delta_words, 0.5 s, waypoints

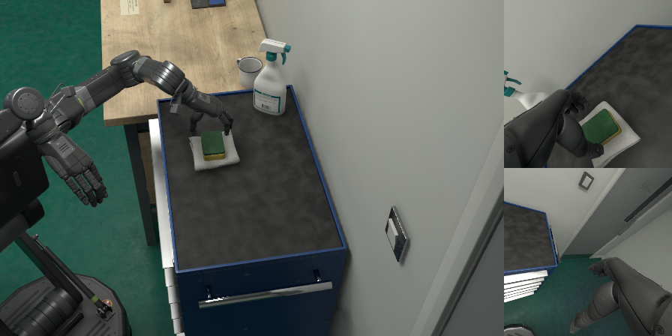R -369 1061 902, 0 100 0, 82 0 -57, 96, tips 15 -12 123, 21 106 124, 4 106 125, -13 107 122, -28 104 102. L -107 1266 1279, 0 100 0, -100 0 -9, 79, tips 15 0 124, 21 -93 125, 4 -94 125, -13 -94 122, -27 -95 107. Camera 1377, 1 74 67, 100 -1 0

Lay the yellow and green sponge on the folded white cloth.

R right 0 tipaway 0 L left 19 up 51 near 19 tipaway 0 open 1t500501500i500500500m500499500r500500500l500500500
